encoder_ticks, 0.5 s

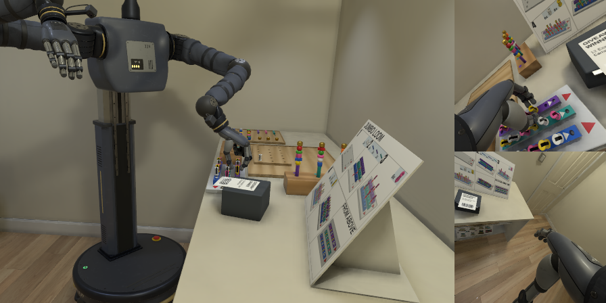R joints 67 97 -48 130 78 -77 46, 415 -400 351, 0 0 -100, 98 -18 0, 96, tips 15 -30 113, 21 123 113, 4 124 114, -13 124 110, -29 118 91. L joints 76 11 -105 79 46 -89 121, 582 63 64, 0 2 -100, -73 -68 -1, 18, tips 15 -30 124, 24 -63 125, 6 -63 125, -10 -40 65, -22 -40 56. Torso joints 749. Base. Camera 1311 -761 410, -66 70 -26, 72 69 4
2812,3149,1503,3522,2938,1174,2568,96,15,-30,113,21,123,113,4,124,114,-13,124,110,-29,118,91,2915,2176,851,2952,2569,1034,3421,18,15,-30,124,24,-63,125,6,-63,125,-10,-40,65,-22,-40,56,749,0,0,2048

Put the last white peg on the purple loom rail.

2813,3147,1504,3523,2938,1171,2569,96,15,-30,112,21,123,113,4,123,114,-13,124,111,-29,120,90,2956,2299,834,3110,2555,1045,3404,23,15,-28,124,24,-66,125,6,-66,125,-10,-40,66,-22,-40,59,749,0,0,2048
